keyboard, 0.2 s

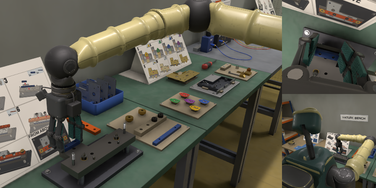R -185 506 761, 0 100 0, 60 0 80, 55. Camera 594, 2 42 91, 100 -5 0

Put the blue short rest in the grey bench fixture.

> r1 x10
